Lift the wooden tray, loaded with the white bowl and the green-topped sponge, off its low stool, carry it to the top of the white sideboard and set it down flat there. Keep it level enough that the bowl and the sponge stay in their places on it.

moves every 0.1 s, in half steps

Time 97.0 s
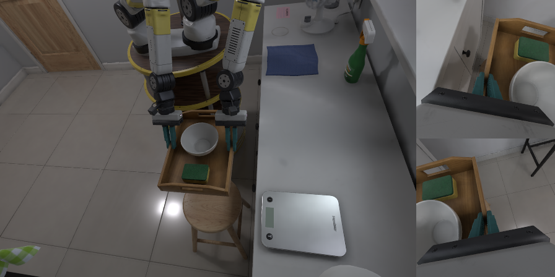C552 R425690388492587451401499515011e441557464 L486690379492587451401499515011e516558451

R547410524 L549408524
R564420519 L566420519
R581436511 L583438510
R592452505 L594454504
R599470497 L601470497
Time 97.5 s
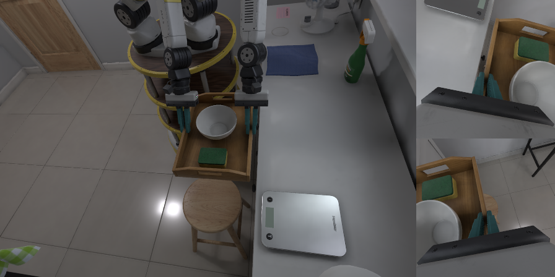C552 R446673392491587451401499515011e444546480 L507673382491587451401499515011e515542466

R600484493 L604482492
R602492491e536530506 L604490490
R602494491e535534502 L604494490
R602494489e536540500 L604496490e526524496
R602496489e536544498 L606496490
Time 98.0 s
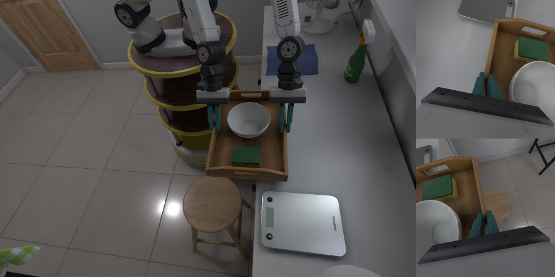C552 R475672389491587452401499515011e455554484 L536672379491587451401499515011e523547469

R602496489e535548494 L604496490
R602496489e533552492 L606494490
R602496489e533558488 L604494490
R600496489e532564484 L604496490
R595500488e529570481 L598500489
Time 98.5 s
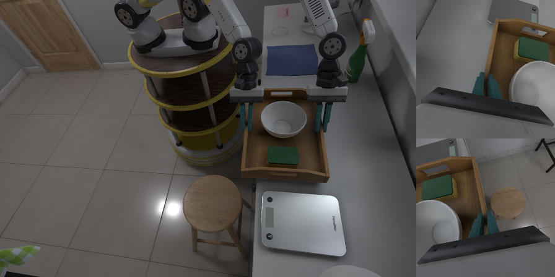C552 R504672385491587452401499516011e464568482 L565672376491587451401499516011e531557467

R589506489e527578477 L592506492
R571520490e523580478 L574518493
R554530493e517578479 L556530495
R532536497e511564482 L536534498
R516534497 L520534501
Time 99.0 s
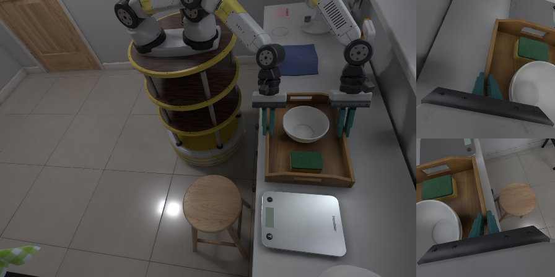C552 R520679383493587451401500515011e470587478 L581679374492586450401500516011e538571464

R504526499 L507530503
R500532502 L505536503
R500534502 L505538503
hold
R500530502
hold
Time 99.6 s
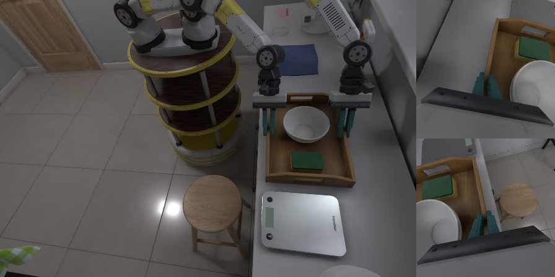C552 R520680383492586450401500515011e470590477 L582680374492586449401500516011e539573464

hold
R500534502 L503536504
R500540502 L503540504
R500544502 L503544504
R502496502500500500500 L502502500500500500500
L502502502502500500500
R500498500
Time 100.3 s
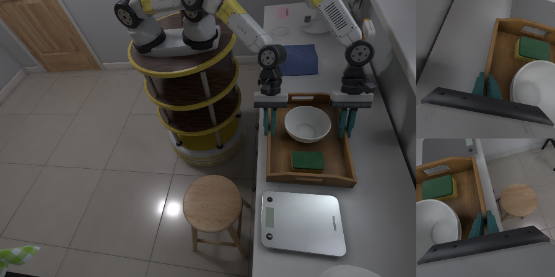C552 R522680383492586450401500516011e471589478 L583680373492586450401500516011e540573464

hold
L493502507
R492496503
hold
R499494504
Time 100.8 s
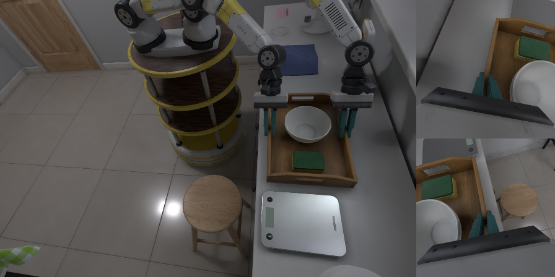C552 R522680383492586450401500515011e470589478 L583680373492586450401500516011e539573464

hold
hold
R496494503 L494502503
R496498503500500500527 L494502503500500500527
hold
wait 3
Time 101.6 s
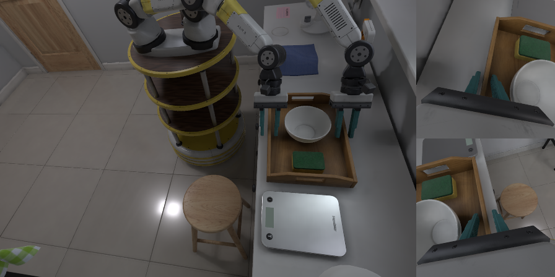C552 R521680383492586450401500516038e470589478 L582680374492586450401500516037e539573464

R498498502
hold
R496490501 L498488502
R494480501 L499474504
R494458503502498500500 L499454504502498500500
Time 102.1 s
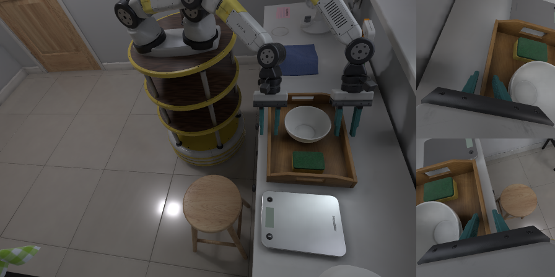C552 R521677383492586450401500515038e470587478 L582677374492586450401500515038e539571464

R497436505502498500513 L499434504502500500513
R497414509500500500500 L497414509500500500500
R500402514500500500540 L500402514500500500540
R502406514500500500540 L501406516500500500540
R500420514500502500540 L500420514500500500540
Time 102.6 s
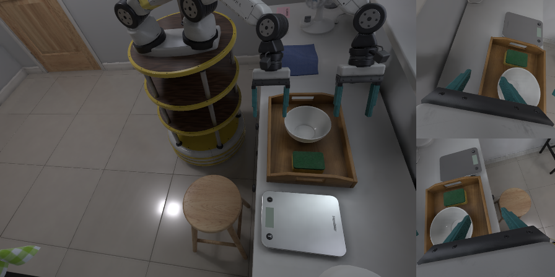C552 R521654385493587451401500515094e467574481 L583654376493587451401500515089e533558468

R500442512500500500526 L500442510500500500531
R499462508 L499462506
R497480505 L499480504
hold
hold
L496498503
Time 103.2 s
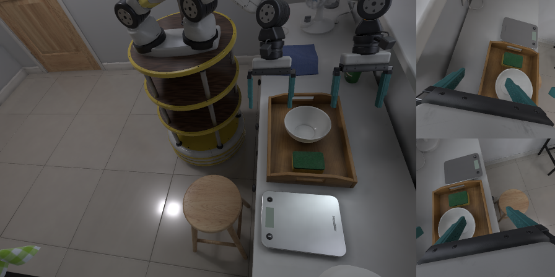C552 R521646386493587451401500515110e465570482 L583647377493587451401500515110e531554470

hold
hold
R497498505
hold
hold
hold
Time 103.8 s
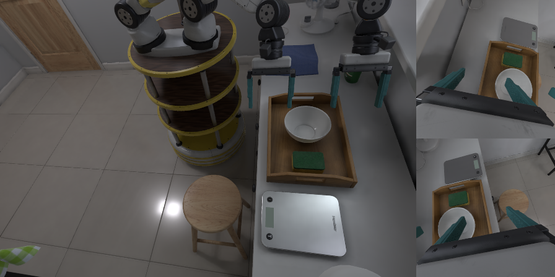C552 R521646387493587451401500515110e465570482 L583647377493587451401500515110e531554470

hold
hold
hold
hold
hold
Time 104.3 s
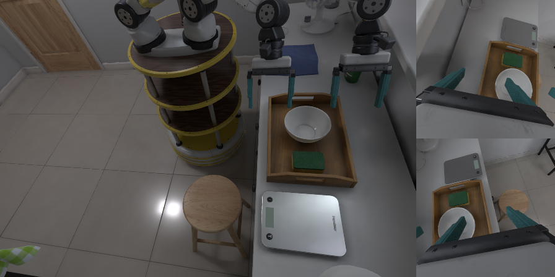C552 R521646387493587451401500515110e465570482 L583647377493587451401500515110e531554470

done
